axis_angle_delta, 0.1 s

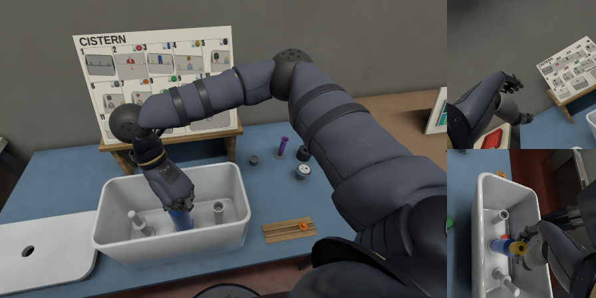R 381 -25 209, 9 24 -97, -81 -54 -21, 26, tips 14 26 124, 24 68 126, 6 67 125, -10 43 56, -22 42 51. L 458 311 502, 47 -36 -81, -77 28 -57, 65, tips 15 -7 124, 21 -87 125, 4 -86 125, -12 -87 122, -27 -88 110. Base. Head -26 49. Camera 120 -34 670, 59 -28 -76, -44 -90 0

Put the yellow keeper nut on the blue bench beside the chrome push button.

right position: 0.1 0.1 0.0; gripper: 1.2; thumb: 0.2 1.4 -0.3; index: -0.1 -1.0 -0.2; middle: 0.0 -0.8 -0.3; ring: 0.0 0.0 0.0; little: 0.1 0.0 0.0
left position: 0.0 0.1 0.0; gripper: 6.5; thumb: 0.0 0.0 0.0; index: 0.0 0.0 0.0; middle: 0.0 0.0 0.1; ring: 0.0 0.0 0.0; little: 0.0 -0.1 0.0
base: 0.0 0.0 0.0
head: 0.2 0.0
